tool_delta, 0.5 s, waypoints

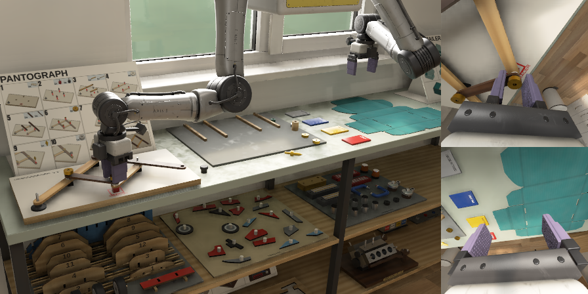R 549 411 1808, 0 100 0, 87 0 50, 94. L -258 532 1103, 1 100 0, 70 0 -72, 32. Base. Camera 600, 1 38 93, 100 -2 0

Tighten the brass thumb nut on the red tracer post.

R500500500500500500500 L498500500500499412468 B500500500
